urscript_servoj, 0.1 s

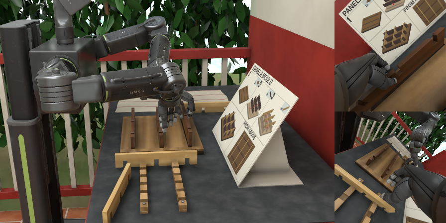R joints 121 74 -118 104 133 -77 -73, 420 -292 937, 0 0 -100, -12 99 0, 28, tips 13 19 105, 18 59 106, 3 59 106, -11 60 102, -23 62 92. L joints 108 19 -113 116 56 -70 109, 484 -18 869, 4 -8 -100, -100 2 -4, 7, tips 12 -29 104, 17 -49 105, 3 -48 105, -11 -47 101, -23 -46 92. Torso joints 607. Base. Camera 480 -1431 1392, -4 94 -34, 100 4 -1
servoj([2.1162, 1.2885, -2.0657, 1.8204, 2.3274, -1.3479, -1.2715]) # right
rq_move(167) # right
set_thumb([0.013, 0.019, 0.105]) # right
set_index([0.018, 0.059, 0.106]) # right
set_middle([0.003, 0.059, 0.106]) # right
set_ring([-0.011, 0.060, 0.102]) # right
set_little([-0.023, 0.062, 0.092]) # right
servoj([1.8830, 0.3237, -1.9739, 2.0214, 0.9762, -1.2267, 1.8958]) # left
rq_move(233) # left
set_thumb([0.012, -0.029, 0.104]) # left
set_index([0.017, -0.049, 0.105]) # left
set_middle([0.003, -0.048, 0.105]) # left
set_ring([-0.011, -0.047, 0.101]) # left
set_little([-0.023, -0.046, 0.092]) # left
set_torso([0.607])
set_base([0.000, 0.000, 0.0000])

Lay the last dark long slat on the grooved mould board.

rq_move(166) # right
set_ring([-0.011, 0.061, 0.102]) # right
set_little([-0.023, 0.061, 0.092]) # right
servoj([1.8793, 0.3230, -1.9754, 2.0239, 0.9704, -1.2277, 1.9007]) # left
rq_move(255) # left
set_thumb([0.012, -0.045, 0.098]) # left
set_index([0.017, -0.040, 0.102]) # left
set_middle([0.003, -0.045, 0.103]) # left
set_ring([-0.011, -0.045, 0.101]) # left
set_little([-0.024, -0.046, 0.092]) # left
set_base([0.000, 0.000, -0.0004])
